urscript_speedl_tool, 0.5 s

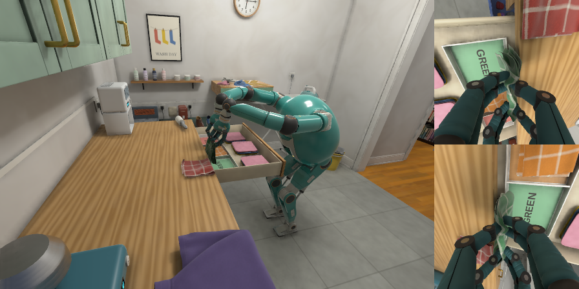R -11 489 1071, -20 96 -19, 90 26 36, 0, tips 0 -15 146, 12 0 147, -12 2 147. L 7 488 996, -27 96 7, -96 -26 -12, 0, tips 0 11 145, 12 -3 147, -12 -4 147. Base. Camera 1433, 1 44 90, 100 -3 0

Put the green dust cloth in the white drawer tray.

speedl(in_tool([0.001, 0.018, 0.033, 0.01, 0.01, 0.00]), a=5) # right
rq_move(255) # right
set_thumb([0.000, 0.000, 0.000]) # right
set_index([0.000, 0.000, 0.000]) # right
set_middle([0.000, 0.000, 0.000]) # right
speedl(in_tool([0.000, -0.021, 0.034, 0.00, 0.00, -0.01]), a=5) # left
rq_move(255) # left
set_thumb([0.000, 0.000, 0.000]) # left
set_index([0.000, 0.000, 0.000]) # left
set_middle([0.000, 0.000, 0.000]) # left
set_base([0.000, 0.000, 0.000])
